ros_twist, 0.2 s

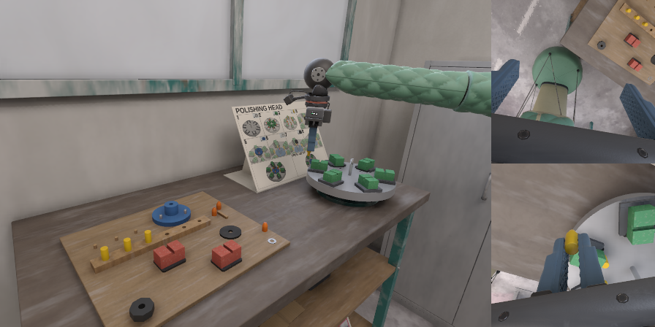R 459 -749 175, 0 1 -100, 20 -98 -1, 13. L 638 -24 532, 0 0 -100, 0 -100 0, 110. Camera 272 71 401, 42 -84 -33, -89 -46 4

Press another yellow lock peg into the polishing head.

right_twist: {linear: {x: -0.129, y: -0.238, z: 0.036}, angular: {x: -0.02, y: 0.01, z: -0.25}}
right_gripper: {position: 0.007}
left_twist: {linear: {x: 0.000, y: 0.000, z: 0.000}, angular: {x: 0.00, y: 0.00, z: 0.00}}
left_gripper: {position: 0.110}
